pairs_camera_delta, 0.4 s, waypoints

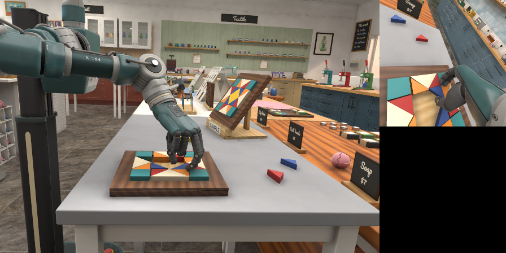R -16 82 626, -5 97 22, 80 17 -57, 34, tips 14 21 124, 24 70 125, 6 70 125, -10 41 57, -22 41 52. Base. Camera 261, 5 -97 -22

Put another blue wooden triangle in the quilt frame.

position x=+8 y=-11 z=+1 rotation rx=+0.1 ry=-2.0 rz=-0.4 grip=+5 thumb thumb_x=+0 thumb_y=+1 thumb_z=+0 index index_x=+0 index_y=+5 index_z=+1 middle middle_x=+1 middle_y=+7 middle_z=+0 ring ring_x=+0 ring_y=-1 ring_z=+7 little little_x=+1 little_y=-1 little_z=+6 | base forward=+0 left=+0 turn_left=+0.0
